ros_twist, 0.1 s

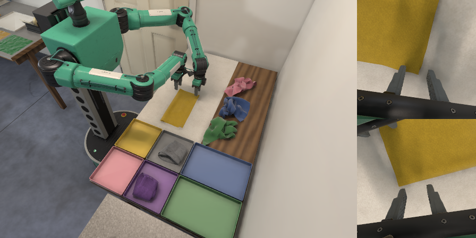R 470 215 73, -1 -4 -100, -7 -100 5, 39. L 593 248 42, 0 -4 -100, -2 100 -4, 40. Base. Camera 894 -695 1013, -26 56 -79, 91 42 0

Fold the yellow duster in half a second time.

right_twist: {linear: {x: 0.006, y: 0.070, z: -0.080}, angular: {x: 0.02, y: -0.06, z: 0.22}}
right_gripper: {position: 0.039}
left_twist: {linear: {x: 0.006, y: 0.002, z: -0.012}, angular: {x: 0.00, y: 0.00, z: 0.00}}
left_gripper: {position: 0.040}
cmd_vel: {linear: {x: 0.000, y: 0.000}, angular: {z: 0.00}}
